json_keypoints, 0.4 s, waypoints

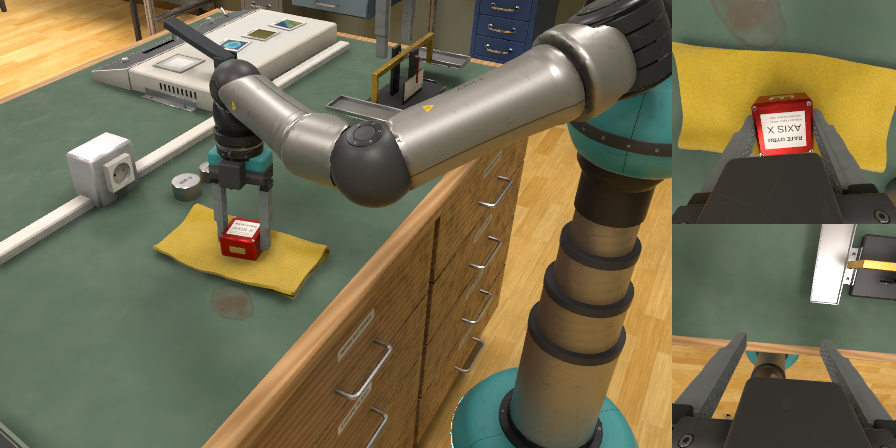R 388 -36 225, 0 0 -100, 0 -100 0, 80. L 447 317 29, -2 10 -100, 97 26 1, 55. Camera -73 922 602, 42 -70 -57, -86 -51 0
{"right": {"points": [387.6, -35.9, 344.9, 387.6, 14.1, 224.9, 387.6, -85.9, 224.9]}, "left": {"points": [449.4, 305.8, 148.2, 483.5, 327.0, 29.0, 410.8, 307.5, 28.5]}}

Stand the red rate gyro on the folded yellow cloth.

{"right": {"points": [387.9, -35.8, 344.7, 387.9, 14.2, 224.7, 387.9, -85.8, 224.7]}, "left": {"points": [449.4, 305.8, 149.9, 479.0, 325.8, 30.6, 415.3, 308.7, 30.2]}}
